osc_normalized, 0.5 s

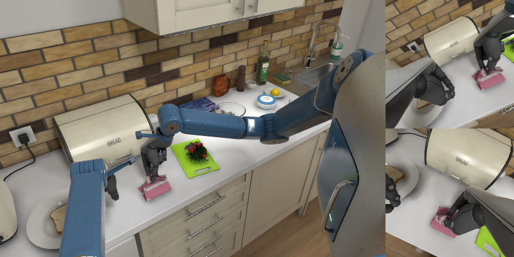R 687 -305 977, -7 40 -91, 67 -66 -34, 0, tips 22 56 175, 23 77 177, 10 64 89, -14 61 79, -31 60 72. L 773 -164 1020, -16 -16 -97, -72 69 0, 0, tips 20 -58 175, 25 -75 178, 9 -62 97, -14 -59 86, -30 -57 78. Camera 370 439 1765, 16 -80 -58, -98 -19 -2

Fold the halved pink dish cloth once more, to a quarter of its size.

[0.085, -0.050, -0.113, 0.132, 0.138, 0.001, 1.00, 0.000, 0.000, 0.000, 0.000, 0.000, 0.000, 0.000, 0.000, 0.000, 0.000, 0.000, 0.000, 0.000, 0.000, 0.000, 0.000, 0.000, 0.000, 0.000, 0.000, 0.000, 1.00, 0.000, 0.000, 0.000, 0.000, 0.000, 0.000, 0.000, 0.000, 0.000, 0.000, 0.000, 0.000, 0.000, 0.000, 0.000]
